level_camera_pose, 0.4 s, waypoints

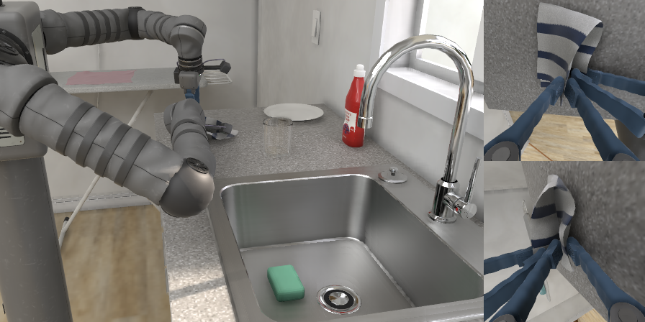R -126 436 1244, 3 45 89, 6 89 -46, 8. L -134 396 1265, 1 97 26, -10 26 -96, 2. Camera 1373, 0 39 92, 100 0 0
R469609561503545589506589454008 L466599566501597526490526404002

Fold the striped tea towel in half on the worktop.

R469609561502545589506589454014 L466599566501597526490526404000
